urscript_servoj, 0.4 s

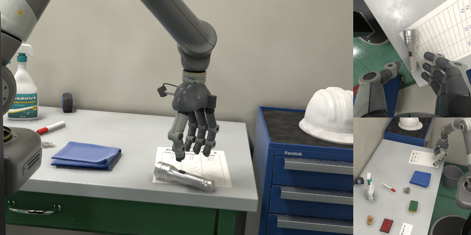R joints 41 27 -16 108 -5 54 -46, 365 -415 100, 0 0 -100, 87 -50 0, 54, tips 0 -39 176, 30 37 178, 0 37 178, -30 38 178. Torso joints 807. Camera -930 -460 534, 96 6 -26, 8 -99 6
servoj([0.7115, 0.4674, -0.2730, 1.8896, -0.0788, 0.9378, -0.8003])
rq_move(165)
set_thumb([0.000, -0.039, 0.176])
set_index([0.030, 0.037, 0.178])
set_middle([0.000, 0.037, 0.178])
set_ring([-0.030, 0.038, 0.178])
set_torso([0.807])

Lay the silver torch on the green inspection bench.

servoj([0.7367, 0.4705, -0.2407, 1.8934, -0.0932, 0.9250, -0.9160])
set_thumb([0.000, -0.040, 0.176])
set_index([0.030, 0.038, 0.178])
set_middle([0.000, 0.038, 0.178])
